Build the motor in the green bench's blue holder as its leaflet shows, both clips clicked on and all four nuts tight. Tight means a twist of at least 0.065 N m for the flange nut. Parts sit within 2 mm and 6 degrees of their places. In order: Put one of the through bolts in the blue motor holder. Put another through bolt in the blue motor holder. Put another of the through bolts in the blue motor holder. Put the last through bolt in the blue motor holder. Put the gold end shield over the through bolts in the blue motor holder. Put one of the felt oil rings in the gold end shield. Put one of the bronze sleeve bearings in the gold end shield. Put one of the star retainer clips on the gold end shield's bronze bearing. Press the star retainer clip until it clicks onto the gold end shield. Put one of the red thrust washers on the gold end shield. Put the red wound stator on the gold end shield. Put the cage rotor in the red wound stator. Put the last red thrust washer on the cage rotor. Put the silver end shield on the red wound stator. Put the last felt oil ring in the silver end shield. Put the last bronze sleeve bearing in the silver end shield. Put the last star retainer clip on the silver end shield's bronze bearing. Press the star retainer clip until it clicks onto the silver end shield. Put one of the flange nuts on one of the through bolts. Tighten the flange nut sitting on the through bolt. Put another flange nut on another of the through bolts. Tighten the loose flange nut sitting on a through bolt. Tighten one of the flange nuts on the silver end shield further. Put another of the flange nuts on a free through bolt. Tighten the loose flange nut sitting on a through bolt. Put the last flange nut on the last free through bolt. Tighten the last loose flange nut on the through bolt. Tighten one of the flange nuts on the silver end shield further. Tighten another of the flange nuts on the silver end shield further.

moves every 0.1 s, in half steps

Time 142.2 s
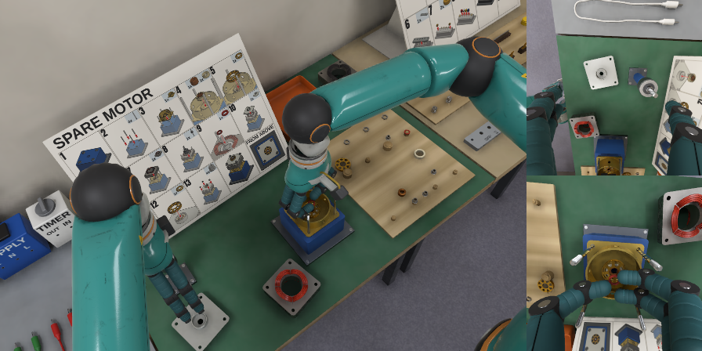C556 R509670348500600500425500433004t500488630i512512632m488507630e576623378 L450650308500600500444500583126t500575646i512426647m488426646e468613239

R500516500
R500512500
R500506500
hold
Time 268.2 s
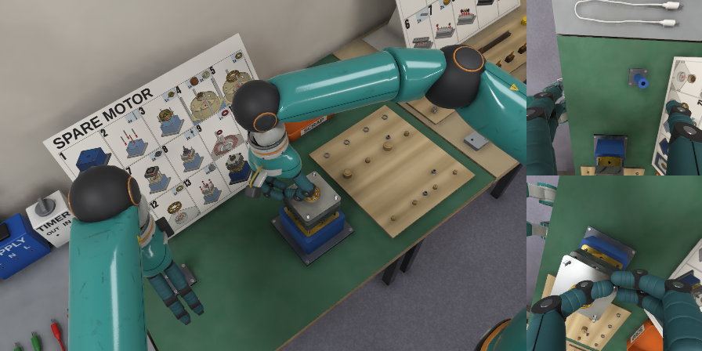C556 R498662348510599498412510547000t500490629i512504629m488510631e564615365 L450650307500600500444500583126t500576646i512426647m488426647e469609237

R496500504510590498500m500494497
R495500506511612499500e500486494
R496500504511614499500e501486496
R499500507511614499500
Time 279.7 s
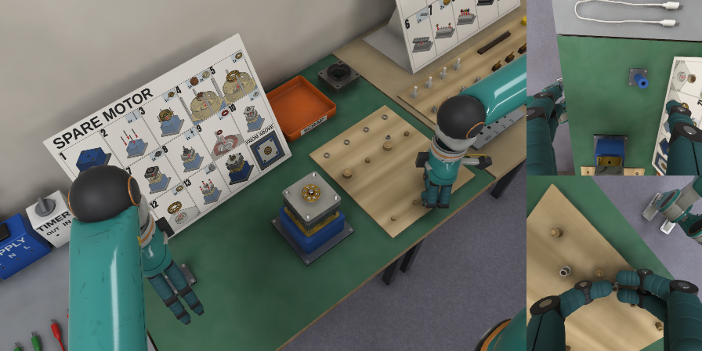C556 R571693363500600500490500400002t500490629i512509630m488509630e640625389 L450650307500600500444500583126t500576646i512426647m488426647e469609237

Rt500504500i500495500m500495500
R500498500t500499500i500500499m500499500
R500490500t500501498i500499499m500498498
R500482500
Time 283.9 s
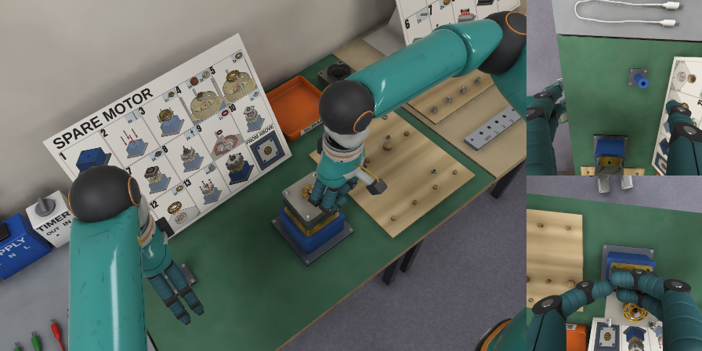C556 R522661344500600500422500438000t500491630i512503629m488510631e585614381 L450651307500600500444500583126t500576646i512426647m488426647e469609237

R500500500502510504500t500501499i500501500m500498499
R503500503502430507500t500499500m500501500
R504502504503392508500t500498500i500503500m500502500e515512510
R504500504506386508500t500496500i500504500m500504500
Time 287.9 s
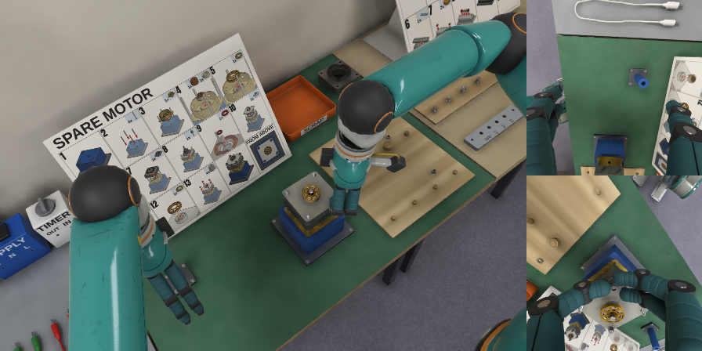C556 R522661345490599502502502400006t500487630i512508629m488513632e589617384 L450651307500600500444500583126t500576646i512426647m488426647e469609237

R499500507511386499500i500504501
R497500506513386498500i500504501m500499499e499508501
R496500504513386498500i500502501
R497500503510392498500t500505500i500497501m500495500
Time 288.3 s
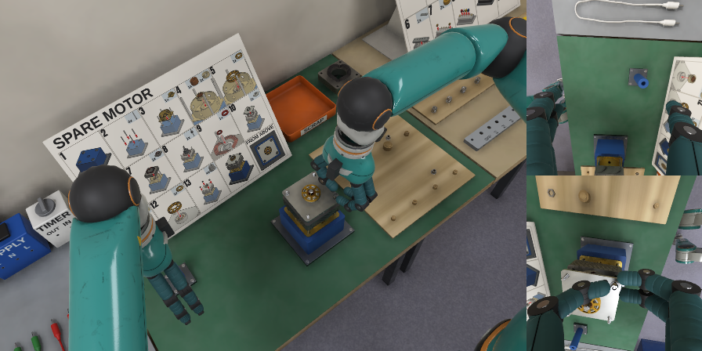C556 R521661346489599502576509436008t500487629i512511630m488513631e589619384 L450650307500600500444500583126t500576646i512426647m488426647e469609237

R499500501507432498500
R499500501503476500500t500505500i500496501m500495500
Rt500502500i500495500
R500500500500500500500t500501498i500500499m500498498
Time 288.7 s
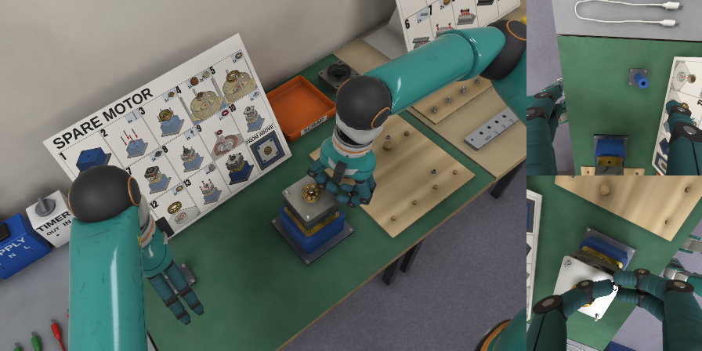C556 R521661347490599501588510453000t500490630i512506631m488510632e589621384 L450650307500600500444500583126t500576646i512426647m488426647e469609237

Rt500503497i500499498m500496497
Rt500505496i500499498m500495497
hold
R500500500500508500500i500498499
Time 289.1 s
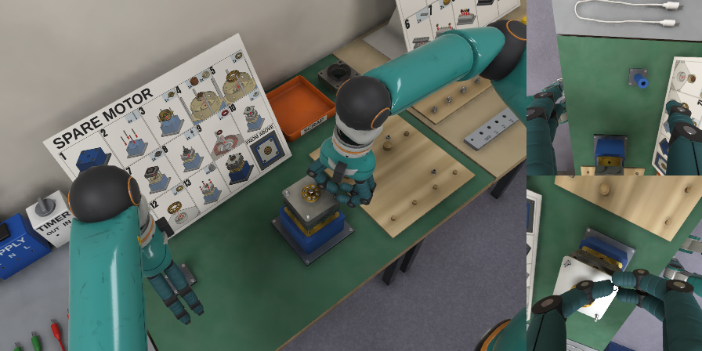C556 R521661347490599502587510452000t500491630i512506629m488510631e589621384 L450650307500600500444500583126t500576646i512426647m488426647e469609237

R501500499496548502500m500494497
R504500496490590502500e506488500
R504500496487610502500
R503500494487614502500
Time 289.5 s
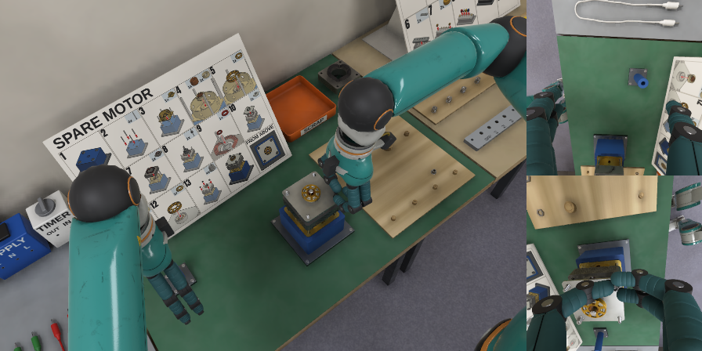C556 R522661346489599502540506408000t500491629i512505628m488510631e589619384 L450650307500600500444500583126t500576646i512426647m488426647e469609237

R501502493489616501500e500488497
R500502494489616501500
R500500494487614502500e500482494
R497500495487614502500
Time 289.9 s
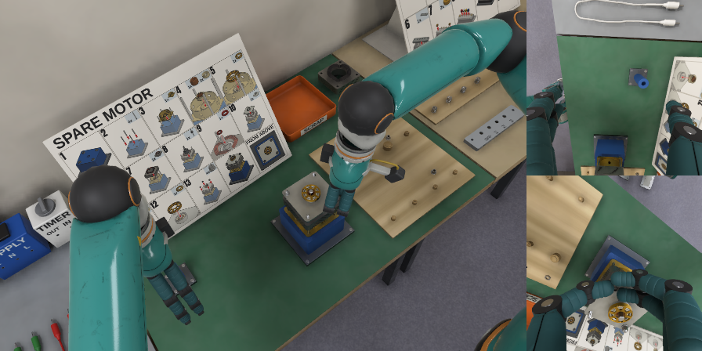C556 R522661345490599502457497410000t500491629i512504628m488510632e589616384 L450651307500600500444500583126t500576646i512426647m488426647e469609237

R496500496487616502500
R496500496490600502500t500503498m500495497
R499500499497520500500t500501499m500498499
R503502503506434500500t500499500i500501500m500501500e504506504
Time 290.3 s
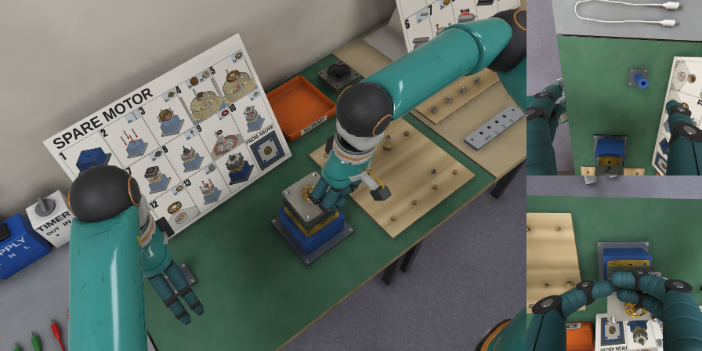C556 R521661344490599502426494433000t500491629i512505628m488510632e589615383 L450650307500600500444500583126t500576646i512426647m488426647e469609237

R504502504510394498500t500498500i500502500m500503500
R503500505513386498500t500496500i500504500m500504500
R500500506513384498500m500503500e500510503
R500500506513384498500t500498500i500504501m500501500
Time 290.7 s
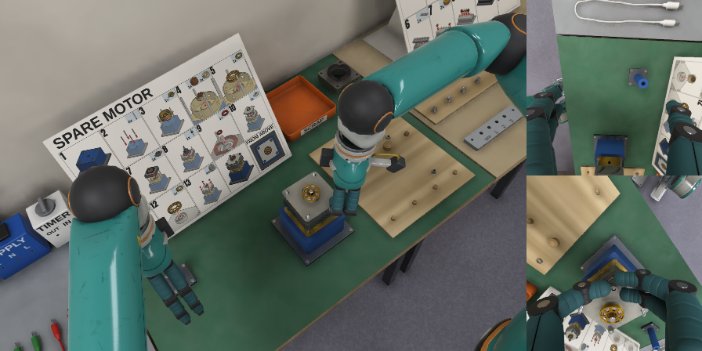C556 R522662345490599502502502400006t500487629i512508628m488513632e589617384 L450650307500600500444500583126t500576646i512426647m488426647e469609237

R500500506513386498500i500504501m500500499
R497500506513386498500i500503501m500499499e500510503
R496500504511384499500i500502501
R496500504511392499500
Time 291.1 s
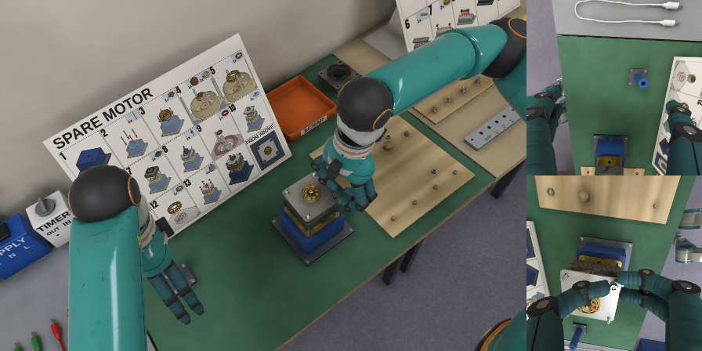C556 R522662346489599502577509436008t500487629i512511629m488513631e589620384 L450650307500600500444500583126t500576646i512426647m488426647e469609237

R497500503507434498500i500501501
R499500501503476500500
hold
R500500500500500500500
hold
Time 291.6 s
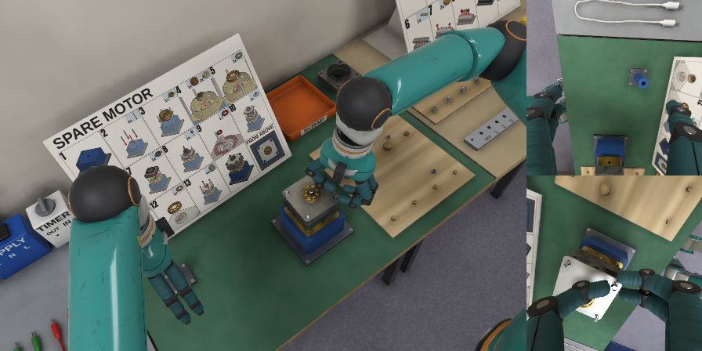C556 R521661347489599502588510453008t500487629i512512630m488513631e589621384 L450650307500600500444500583126t500576646i512426647m488426647e469609237

R500498500501496499500
R500498500501492499500t500504501i500496501m500495500
R500500500500494500500t500505501
Ri500495500m500495500
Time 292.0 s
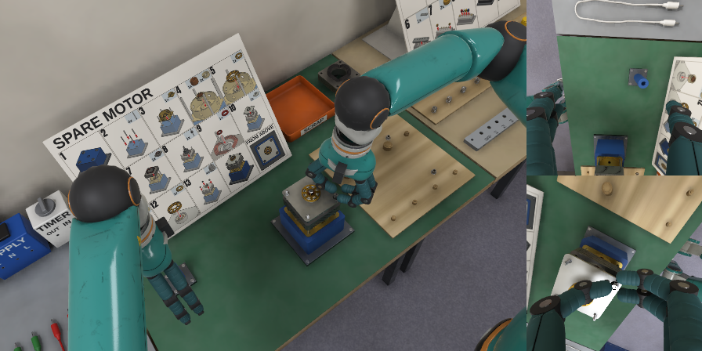C556 R521661347490599502590510457002t500490630i512509631m488510631e588621384 L450650307500600500444500583126t500576646i512426647m488426647e469609237

Rt500504500i500495500m500495500
Rt500501498i500499499m500498498
R500500500t500503496i500499498m500496497
R500500500500508500500t500505496i500498498m500495496
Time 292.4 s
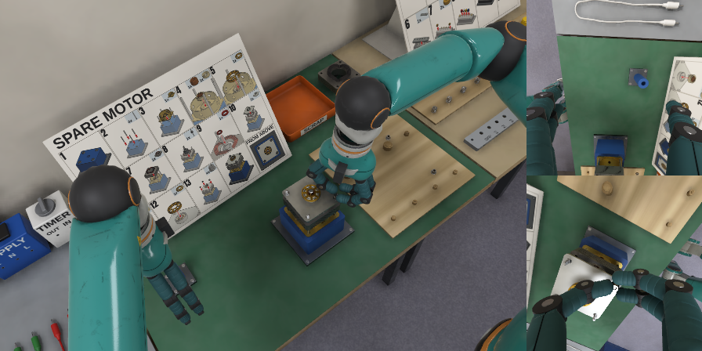C556 R521661347490599502590510457000t500490630i512506630m488509631e588621384 L450650307500600500444500583126t500576646i512426647m488426647e469609237

R503500497496548502500e506488500
R504500496490592502500i500498499m500494497
R504500496487612502500
R504500496489616501500t500505497e504486498
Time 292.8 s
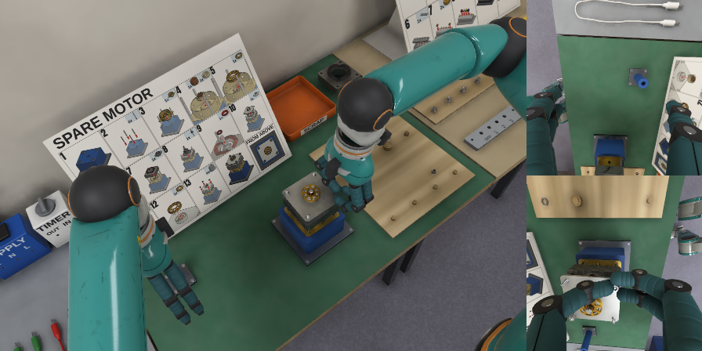C556 R522661346489599502552507415000t500491630i512504629m488510632e589619384 L450650307500600500444500583126t500576646i512426647m488426647e469609237

R503500494489618501500i500499500m500493496
R501500493487618502500
R498500493487616502500e498488496
R497500495487616502500
